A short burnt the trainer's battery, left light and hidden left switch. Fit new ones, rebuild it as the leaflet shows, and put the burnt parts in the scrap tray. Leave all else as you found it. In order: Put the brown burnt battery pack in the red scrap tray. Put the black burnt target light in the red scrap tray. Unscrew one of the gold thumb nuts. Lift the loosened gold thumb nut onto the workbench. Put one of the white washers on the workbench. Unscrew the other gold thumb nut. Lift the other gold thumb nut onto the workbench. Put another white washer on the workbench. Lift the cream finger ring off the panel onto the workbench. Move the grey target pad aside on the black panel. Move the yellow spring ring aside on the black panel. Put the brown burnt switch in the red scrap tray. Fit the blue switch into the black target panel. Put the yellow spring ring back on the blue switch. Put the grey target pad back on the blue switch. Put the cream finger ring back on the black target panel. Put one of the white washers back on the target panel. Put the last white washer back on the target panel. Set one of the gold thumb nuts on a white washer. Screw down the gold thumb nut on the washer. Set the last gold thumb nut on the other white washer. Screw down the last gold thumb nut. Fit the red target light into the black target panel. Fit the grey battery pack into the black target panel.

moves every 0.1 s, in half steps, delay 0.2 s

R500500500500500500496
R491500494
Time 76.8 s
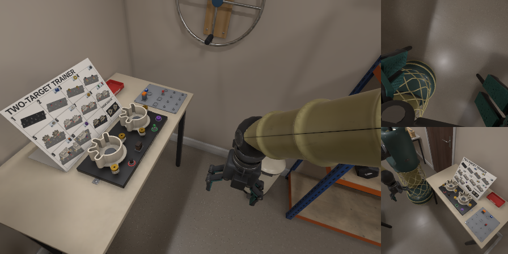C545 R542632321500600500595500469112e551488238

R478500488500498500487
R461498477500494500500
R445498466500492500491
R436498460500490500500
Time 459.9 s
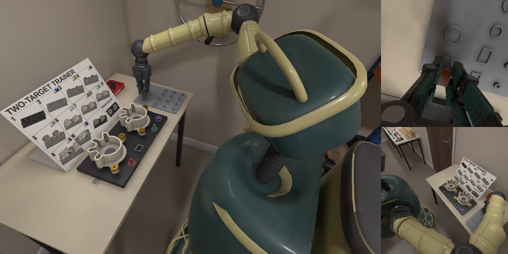C545 R452665484500600500595500468017e563562472

R506444430e514464476
R510452412e513464474
R509454404e511462472
R509460402e507464471
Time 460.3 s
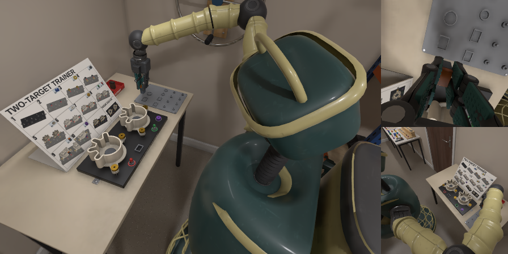C545 R453651473500600500595500469017e567555467

R510478400e501468474
R510496398e494472475
R508500396e488472474
R511498394e487472471
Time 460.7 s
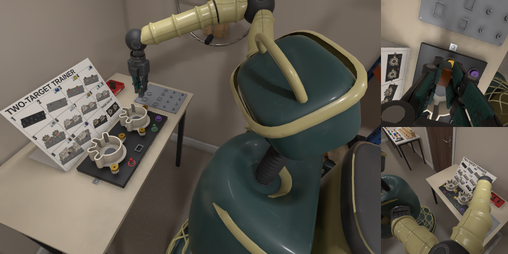C545 R455643451500600501595501469017e569547461

R511498394e483470469
R508498396e479470468
R508500398e478472466
R510504398e476474465
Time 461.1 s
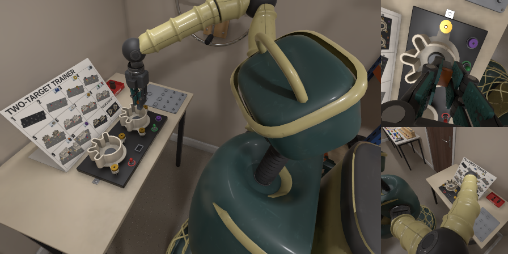C545 R458643428500600501595500469017e566540454

R509514406e471478466
R507522416e465480469
R506526422e463484471
R505528428e461486471
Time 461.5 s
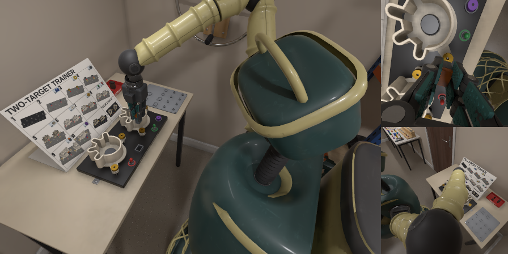C545 R460644406500600501595500469017e560533445

R504538444e460492477
R503544462e462498485
R501538482
R501530494
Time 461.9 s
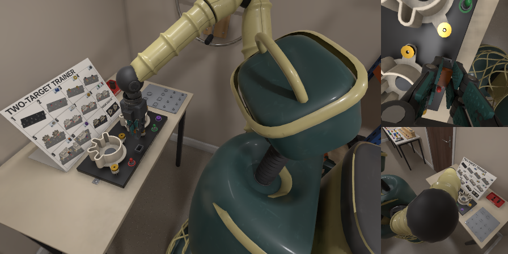C545 R461651391500600501595500469017e551530438

R500526498
R500524500
R500518500
R500512498e493506505
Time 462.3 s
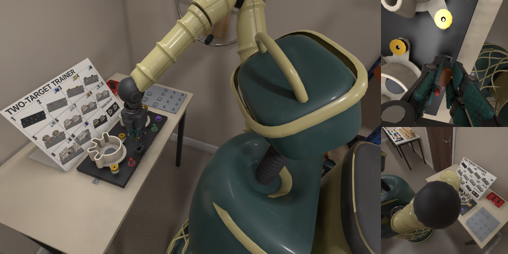C545 R461659389500600500595500468017e546530437

Re497506506
hold
hold
R500502500
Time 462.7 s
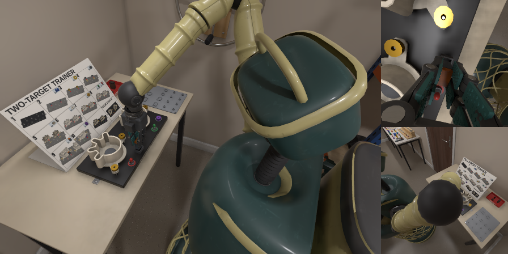C545 R461662389500600500595500469017e544531437

R502504502
R502506502
R500506500
R500508500
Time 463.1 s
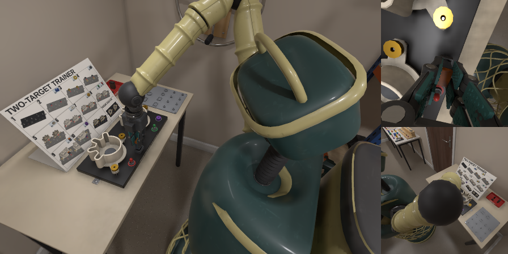C545 R461662389500600500595500469017e544531437

R500508500
R500508498
R498508498
R500510500
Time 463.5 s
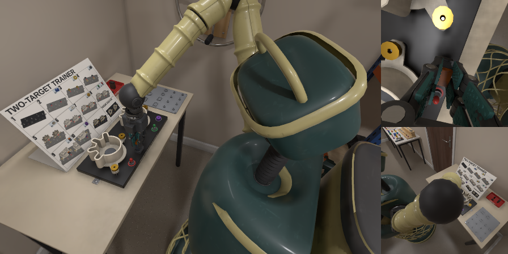C545 R461664389500600500595500469017e542532437

R500508500
R500508498
R500508498
R500506500
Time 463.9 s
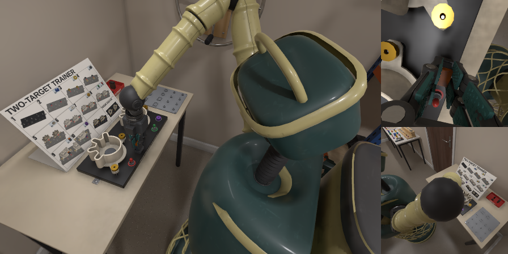C545 R461666389500600500595500469017e541532437

hold
R500502500
hold
hold
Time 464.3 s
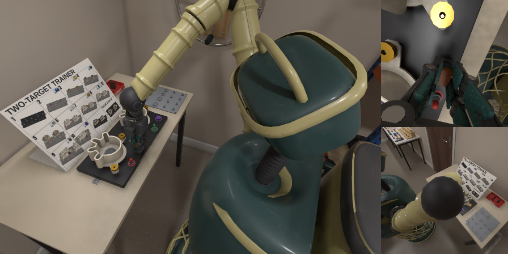C545 R461667389500600500595500469017e540532436

hold
R500502500
R500506500
R500510500
R500514500e491506504
R500516500
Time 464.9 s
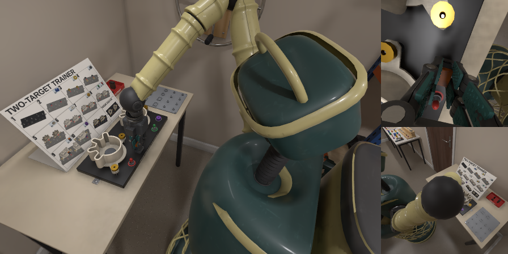C545 R461668389500600500595500468017e540532436

R500520500
hold
hold
hold
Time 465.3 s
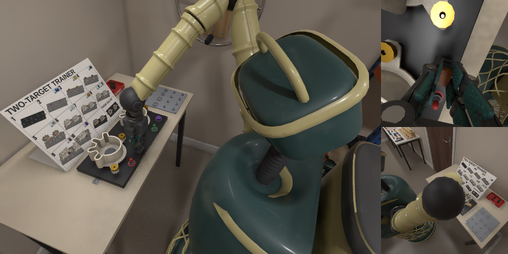C545 R461668389500600500595500468017e539532437

R500516500
R500510500
R500506500
R500502500
R500500500
R500498500
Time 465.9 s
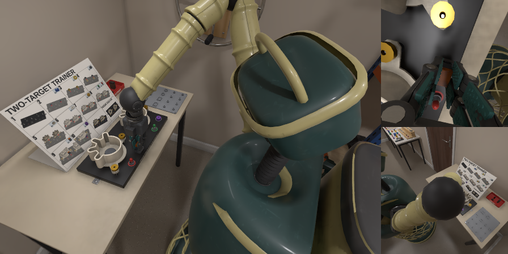C545 R461668389500600500595500468017e540532437

hold
R500496500
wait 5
R500496500500500500514
hold
hold
hold
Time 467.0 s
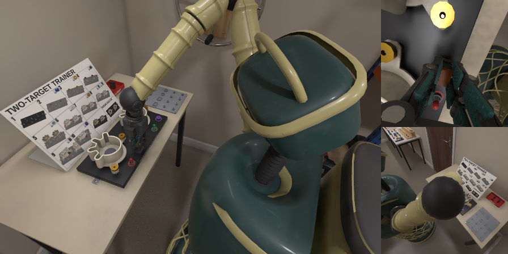C545 R461667389500600500595500468023e540532436

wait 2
R500494500
R500486500
R500476498e515498505
R502470498500500500503e521498508
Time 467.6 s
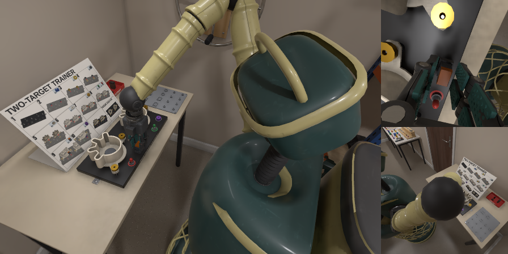C545 R461667389500600500595500468031e541532436

R506462501500496500500e531496508
R510454502500492500508e541496511
R518444503500488500500e552498515
R527440507500484498513e559500521
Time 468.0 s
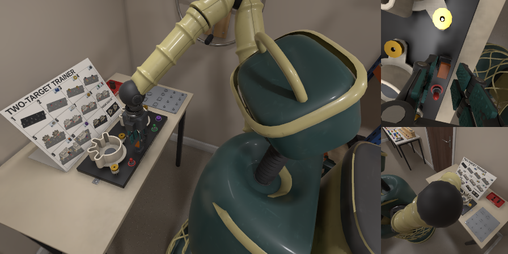C545 R462660389500600500595500470034e546531438

R539448509500478498500e564506528
R547460512500472500516e567514534
R552466515500470500500e571520535
R554466514500468498515e571524535
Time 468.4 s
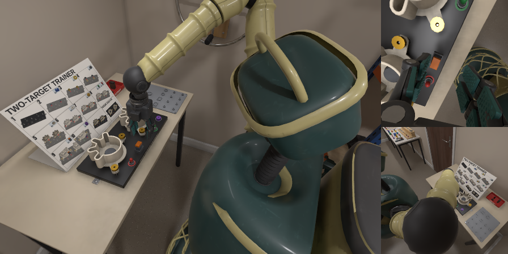C545 R468648391500600500598500482054e559531442

R552464513500468498500e567536545
R552464513500470498515e562554560
R552466513500470498500e558564563
R552466513500470498514e552570562
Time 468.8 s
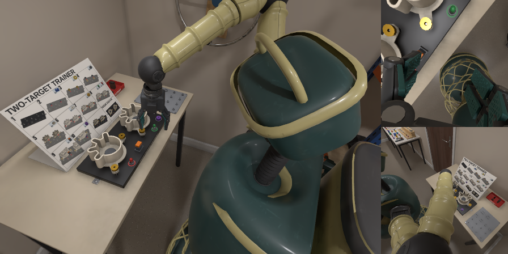C545 R480640394499600500600501506081e575537451

R550468513500470498500e549570557
R549470513500472498506e541570552
R543476512500476498500e536556539
R535482510500480498500
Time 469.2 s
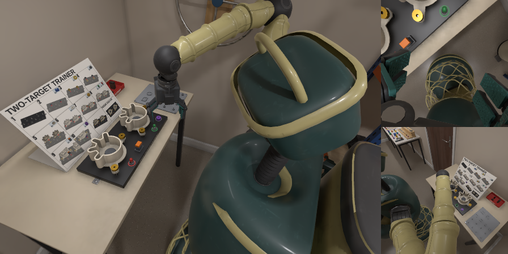C545 R491632397499600500596501529106e588552465

R525488507500486498500
R516492503500492498500
R506496501500496498500
hold
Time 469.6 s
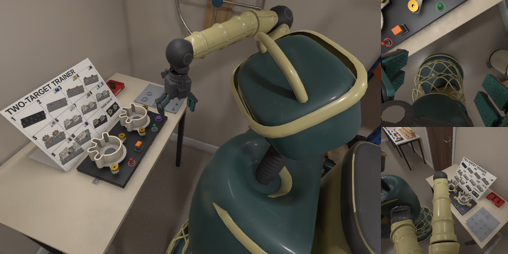C545 R500628399500600500590500543110e596561471

R498500498500500500500
hold
R500500500
hold
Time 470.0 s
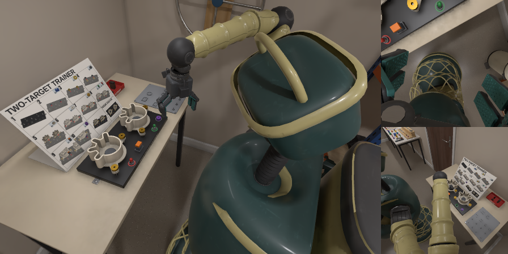C545 R500627399500600500589500545110e597561471

hold
hold
hold
hold
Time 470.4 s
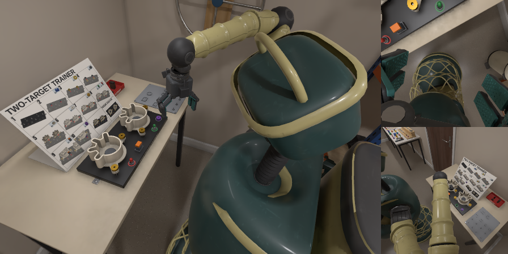C545 R500627400500600500589500545110e597562471

hold
hold
hold
hold
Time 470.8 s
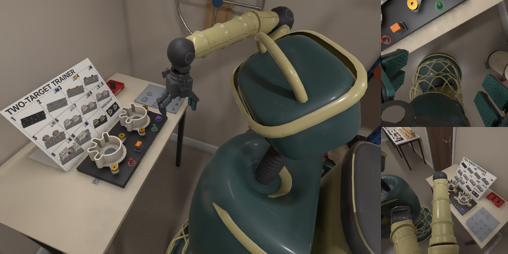C545 R500627400500600500589500545110e597562471

done
